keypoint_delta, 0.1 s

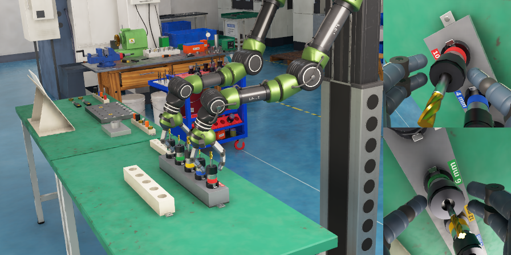R -89 652 1893, 21 98 4, 96 -22 18, 44, tips 0 -31 145, 12 30 147, -12 30 147. L 28 652 1650, 22 98 -2, -97 22 13, 44, tips 0 31 145, 12 -30 146, -12 -29 146. Base. Camera 781, -2 29 96, 100 6 0

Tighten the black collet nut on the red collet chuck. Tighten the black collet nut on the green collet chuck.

R499500499504498497492501509i500500500m500500500 L499500499493500497503499511t500499500i500500500m500500500 B500500500
